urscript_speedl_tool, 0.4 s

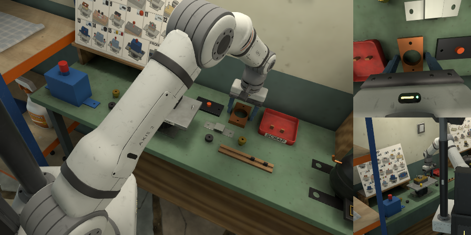R 277 632 637, 0 100 0, -91 0 42, 72. Base. Camera 648, 5 72 69, 100 -8 0

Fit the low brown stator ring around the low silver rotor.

speedl(in_tool([-0.001, 0.000, 0.000, 0.00, 0.00, 0.00]), a=5)
rq_move(140)
set_base([0.000, 0.000, 0.000])
